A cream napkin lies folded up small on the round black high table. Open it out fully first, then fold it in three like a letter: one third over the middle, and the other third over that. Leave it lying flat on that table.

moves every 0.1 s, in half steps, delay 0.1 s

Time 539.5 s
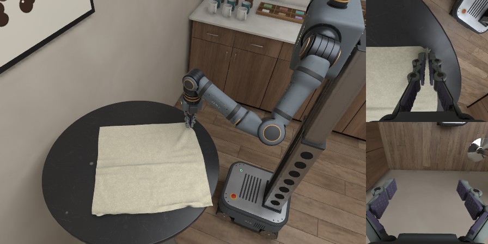C547 R594623596500600500462500407106e673551580 L519702439500600500599500514003e587669401

L492504497
hold
L497502498
hold
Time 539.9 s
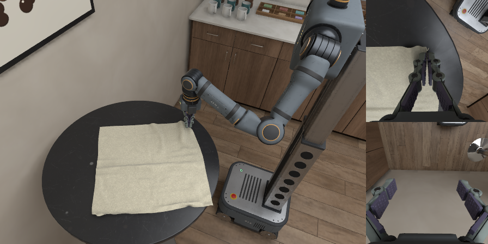C547 R594623596500600500462500407106e673551580 L518702438500600500599500514002e587669402

hold
L497488493515500498500
L492472490529502495500
L483450486543502492500
L475430484549504491500
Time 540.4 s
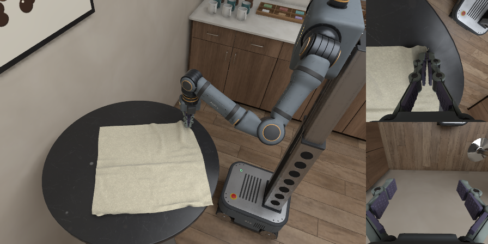C547 R594623597500600500462500407106e673551580 L517702438501600504599499514002e586666399

L463414483548502492500
L450404482544502495500
L433406483536500499500
L418412483527498503500
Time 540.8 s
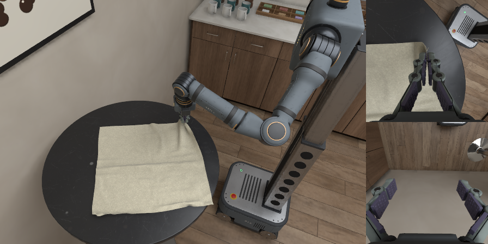C547 R594623596500600500462500407106e673551580 L511689435506595530599491511002e580652388

L405430482517496506500
L397448484509496508500
L389474484500496507500
L388498485492498505500
